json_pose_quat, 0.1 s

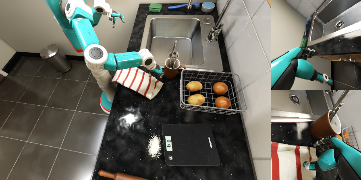R 210 -441 59, -21 5 -98, 91 -37 -21, 41, tips 10 5 82, 13 56 82, 3 56 83, -8 56 80, -19 58 72. L 253 -25 129, 0 0 -100, -100 0 0, 63, tips 10 8 81, 14 -69 82, 3 -70 83, -8 -70 80, -19 -69 68. Camera -58 -731 625, 21 43 -88, 81 -58 -9
{"right": {"position": [0.210, -0.441, 0.059], "rotation": [0.078, -0.823, -0.557, 0.074], "gripper": 0.041, "thumb": [0.010, 0.005, 0.082], "index": [0.013, 0.056, 0.082], "middle": [0.003, 0.056, 0.083], "ring": [-0.008, 0.056, 0.080], "little": [-0.019, 0.058, 0.072]}, "left": {"position": [0.253, -0.025, 0.129], "rotation": [0.000, -0.707, 0.707, 0.001], "gripper": 0.063, "thumb": [0.010, 0.008, 0.081], "index": [0.014, -0.069, 0.082], "middle": [0.003, -0.070, 0.083], "ring": [-0.008, -0.070, 0.080], "little": [-0.019, -0.069, 0.068]}}

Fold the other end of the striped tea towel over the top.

{"right": {"position": [0.212, -0.439, 0.059], "rotation": [0.093, -0.777, -0.617, 0.080], "little": [-0.019, 0.059, 0.072]}}
